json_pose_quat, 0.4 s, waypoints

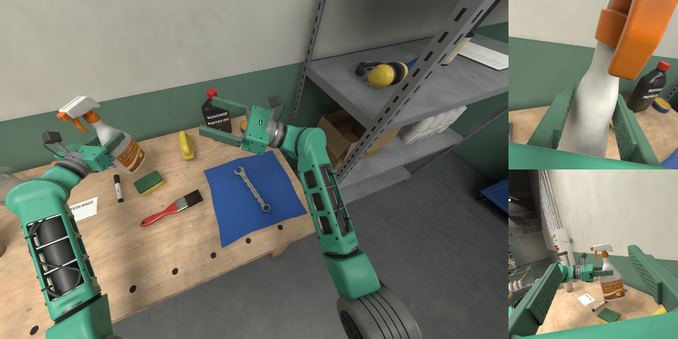R 606 17 355, 32 91 27, 94 -33 1, 92. L 757 346 220, 94 -31 -14, -32 -95 0, 47. Base. Camera 269 -15 606, 55 -12 -82, -20 -98 0
{"right": {"position": [0.606, 0.017, 0.355], "rotation": [0.457, -0.491, -0.354, -0.652], "gripper": 0.092}, "left": {"position": [0.757, 0.346, 0.220], "rotation": [0.105, 0.747, -0.121, 0.646], "gripper": 0.047}, "base": [0.000, 0.000, 0.000]}

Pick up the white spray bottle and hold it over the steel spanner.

{"right": {"position": [0.598, 0.029, 0.285], "rotation": [0.458, -0.523, -0.428, -0.578]}, "left": {"position": [0.712, 0.274, 0.240], "rotation": [0.205, 0.717, -0.236, 0.623], "gripper": 0.037}}
